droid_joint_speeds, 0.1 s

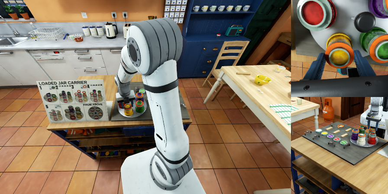R joints -15 18 122 0 39 17, 471 114 106, 0 0 -100, -3 -100 0, 55. Torso joints 555. Camera 0 127 686, 65 -20 -73, -29 -96 0

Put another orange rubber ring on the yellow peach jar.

[0.00, 0.00, 0.00, 0.00, 0.00, -0.05, 0.52, 0.000]
